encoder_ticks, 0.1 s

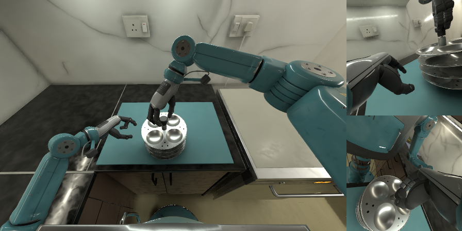R joints 98 12 -85 79 124 -80 -68, 420 34 191, -1 1 -100, -68 74 1, 35, tips 16 22 125, 24 72 126, 6 71 126. L joints 0 29 3 125 63 -53 0, 446 185 83, 22 -58 -79, -87 24 -42, 25, tips 16 -19 125, 16 -74 126, 6 -43 74. Torso joints 306. Base. Head 0 48. Camera 148 0 510, 67 0 -74, 0 -100 0
3159,2188,1084,2945,3456,1137,1278,35,16,22,125,24,72,126,6,71,126,2047,2379,2086,3473,2760,1446,2045,25,16,-19,125,16,-74,126,6,-43,74,306,0,0,2048,2048,2594

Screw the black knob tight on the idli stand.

3154,2077,1100,2789,3463,939,1023,35,16,22,125,24,71,126,6,72,126,2047,2380,2086,3473,2761,1446,2045,25,16,-19,125,16,-74,126,6,-44,74,306,0,0,2048,2048,2594
